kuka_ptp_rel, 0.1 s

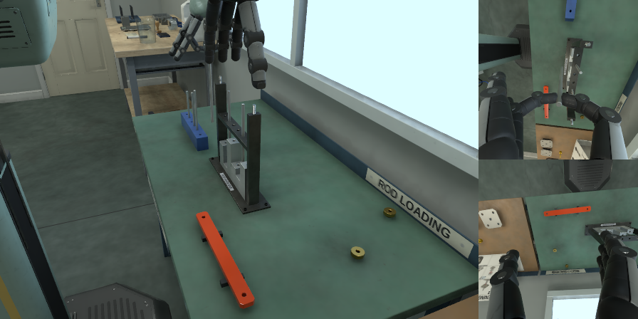R joints 160 62 -144 126 -84 29 52, 395 -366 440, 0 0 -100, 0 100 0, 126, tips 0 -75 145, 23 74 147, 0 74 147, -23 74 147. L joints 120 13 -111 105 -69 28 1, 459 19 369, -7 0 -100, 100 0 -7, 2, tips 0 12 128, 23 -87 141, 0 -8 130, -23 -84 143. Torso joints 855. Base. Camera 213 -847 570, 31 81 -49, 93 -36 -1

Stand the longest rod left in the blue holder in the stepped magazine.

R: PTP_REL {A1 -0.07, A2 -0.06, A3 0.04, A4 0.04, A5 0.07, A6 -0.01, A7 0.11}
L: PTP_REL {A1 -0.24, A2 -3.03, A3 0.13, A4 -3.58, A5 -0.13, A6 1.01, A7 -0.36}
L: GRIP(0.0)
